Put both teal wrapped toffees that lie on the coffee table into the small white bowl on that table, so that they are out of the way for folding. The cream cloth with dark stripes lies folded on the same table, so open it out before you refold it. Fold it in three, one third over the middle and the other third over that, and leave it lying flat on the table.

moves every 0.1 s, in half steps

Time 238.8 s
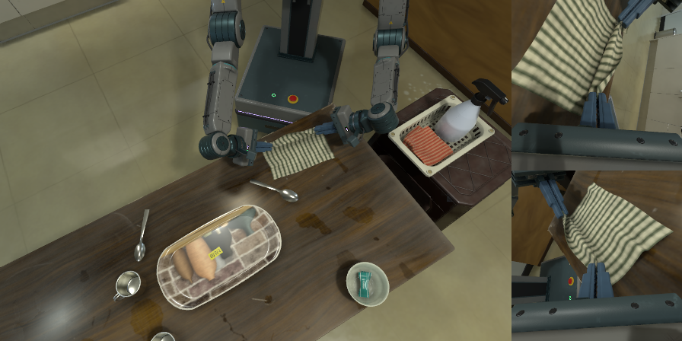C564 R502724378571562534484561422004e470668447 L540722392425562523453426549002e605699466

L499498502
hold
R500496500
R495490492498500499500
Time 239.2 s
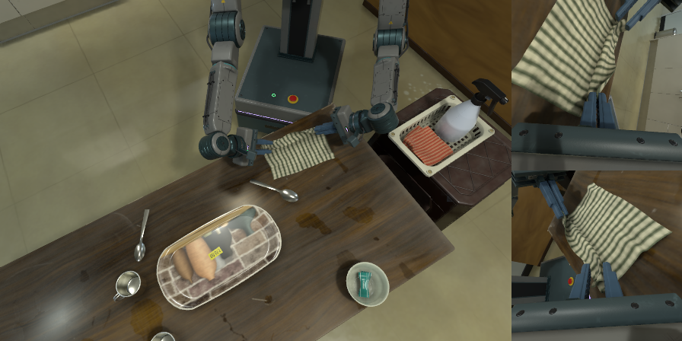C564 R502724378571562533484560422018e470668447 L540722392425562523453426549002e605699466

R489484484496500500497
R479476484486496496500
R473474490475490491495
R472476499467488489500
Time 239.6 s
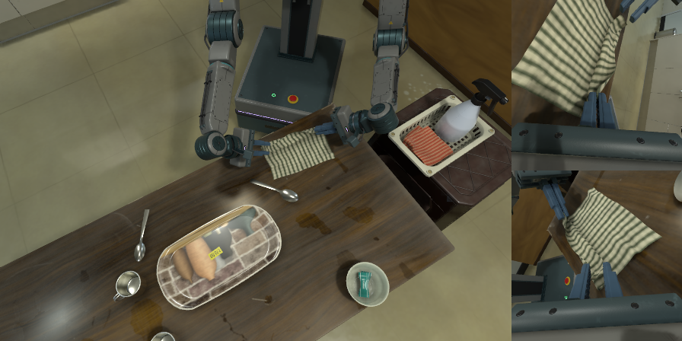C564 R500721375572563531487555418018e468667446 L540722392425562523453426549002e605699466

R476480508464486489500
R484484518463486488500
R490488527463486488500
R493492533464488486500
